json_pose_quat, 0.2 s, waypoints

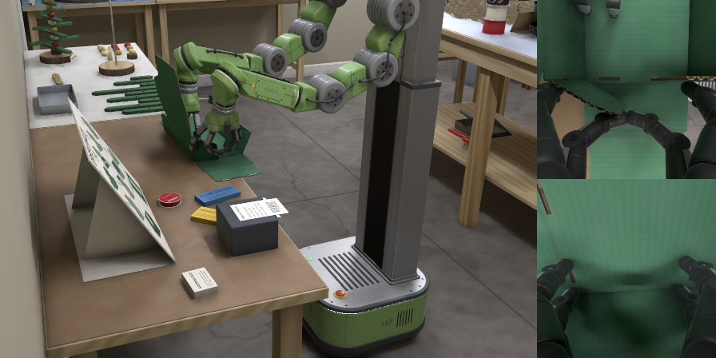R 629 -54 857, 8 1 -100, -2 100 1, 115, tips 19 -66 147, 18 65 147, -18 65 147, -18 -67 147. L 586 129 883, 2 -38 -93, -100 -4 -1, 121, tips 18 67 145, 18 -70 146, -18 -5 137, -18 6 138. Base. Camera 1095 1732 1574, -35 -84 -42, -92 38 1
{"right": {"position": [0.629, -0.054, 0.857], "rotation": [0.041, -0.011, 0.999, 0.005], "gripper": 0.115, "thumb": [0.019, -0.066, 0.147], "index": [0.018, 0.065, 0.147], "middle": [-0.018, 0.065, 0.147], "ring": [-0.018, -0.067, 0.147]}, "left": {"position": [0.586, 0.129, 0.883], "rotation": [0.131, 0.706, -0.682, 0.141], "gripper": 0.121, "thumb": [0.018, 0.067, 0.145], "index": [0.018, -0.070, 0.146], "middle": [-0.018, -0.005, 0.137], "ring": [-0.018, 0.006, 0.138]}, "base": [0.000, 0.000, 0.000]}

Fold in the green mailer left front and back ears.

{"right": {"position": [0.626, -0.051, 0.837], "rotation": [0.040, -0.001, 0.999, 0.026], "gripper": 0.101, "thumb": [0.020, -0.049, 0.150], "index": [0.018, 0.066, 0.147], "middle": [-0.018, 0.067, 0.147]}, "left": {"position": [0.585, 0.105, 0.875], "rotation": [0.111, 0.700, -0.698, 0.107], "gripper": 0.038, "thumb": [0.019, 0.038, 0.151], "index": [0.018, -0.017, 0.147], "middle": [-0.018, 0.000, 0.139], "ring": [-0.018, 0.000, 0.139]}}
